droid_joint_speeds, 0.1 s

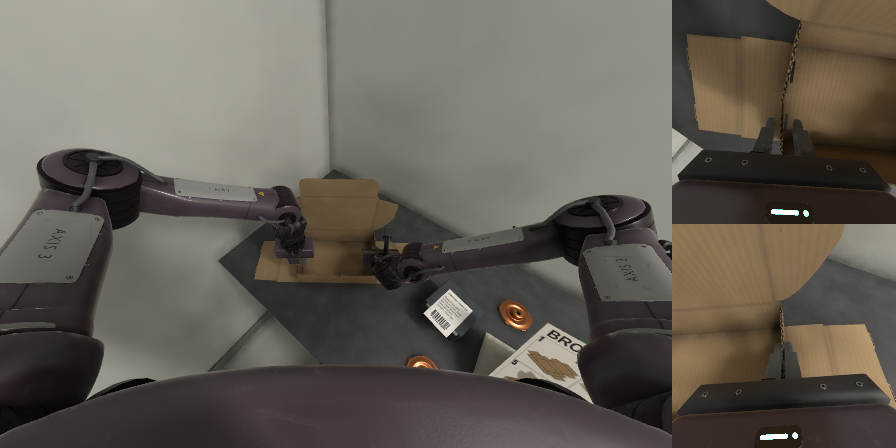R joints 78 36 -128 104 -11 -57 -51, 517 -133 51, 72 0 -70, 0 -100 0, 2. L joints 89 24 -123 91 -55 -5 -23, 475 120 52, 6 1 -100, 1 -100 -1, 25. Torso joints 860. Base. Head 0 53. Camera 128 -1 713, 60 0 -80, 0 -100 0

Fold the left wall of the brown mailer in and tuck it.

[0.00, 0.00, -0.01, 0.00, 0.01, 0.00, 0.00, 1.00, 0.09, 0.07, 0.04, 0.14, -0.06, -0.02, 0.04, 0.77, 0.002, 0.000, 0.000, 0.00, 0.00, 0.00]
